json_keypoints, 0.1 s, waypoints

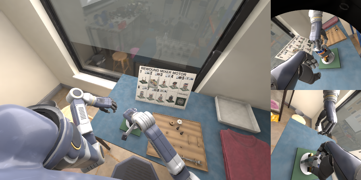R 336 144 134, 9 -6 -99, 44 90 -1, 6, tips 17 32 106, 18 62 107, 6 44 72, -10 40 66, -21 39 59. L 350 286 154, 10 -18 -98, -46 87 -21, 19, tips 15 -30 125, 21 -64 125, 4 -65 126, -12 -65 122, -28 -67 109. Base. Camera 104 28 764, 60 22 -77, 34 -94 0
{"right": {"points": [324.6, 151.3, 253.3, 330.1, 132.9, 134.2, 341.6, 156.1, 133.9], "thumb": [17.1, 32.1, 106.2], "index": [18.3, 61.8, 107.2], "middle": [6.0, 44.0, 72.4], "ring": [-10.1, 40.1, 65.6], "little": [-20.9, 39.4, 59.1]}, "left": {"points": [337.5, 308.0, 271.5, 340.6, 303.4, 150.0, 358.6, 269.3, 158.1], "thumb": [15.0, -29.9, 124.6], "index": [21.0, -64.0, 125.3], "middle": [4.1, -64.5, 125.5], "ring": [-12.4, -65.2, 121.7], "little": [-27.6, -67.4, 109.5]}, "base": [0.0, 0.0, 0.000]}

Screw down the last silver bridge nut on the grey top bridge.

{"right": {"points": [325.4, 147.9, 255.7, 333.0, 130.9, 136.4, 341.0, 156.2, 136.2], "thumb": [16.3, 31.7, 106.2], "index": [18.1, 61.4, 107.1], "middle": [6.0, 43.8, 74.0], "ring": [-10.1, 40.2, 65.8], "little": [-21.3, 39.9, 57.9]}, "left": {"points": [337.6, 307.1, 271.6, 340.6, 302.9, 150.1, 359.0, 269.0, 158.1], "thumb": [15.1, -29.5, 124.7], "index": [21.0, -64.1, 125.3], "middle": [4.1, -64.4, 126.1], "ring": [-12.5, -65.7, 121.7], "little": [-27.5, -67.3, 109.4]}, "base": [0.3, 0.1, 0.000]}
